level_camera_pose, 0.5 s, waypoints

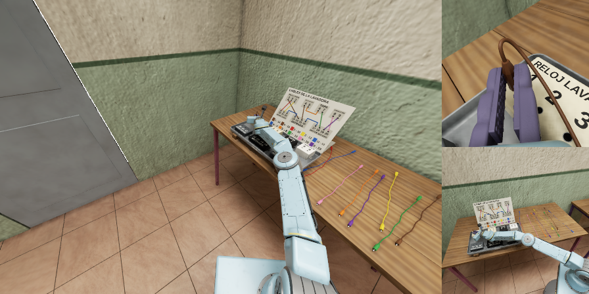R 255 504 935, 6 11 99, 100 0 -6, 9. Base. Camera 620, 0 65 76, 100 0 0
R564626484506511599600500494009 B500500500

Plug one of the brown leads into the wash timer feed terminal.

R564626485506511599600500494000
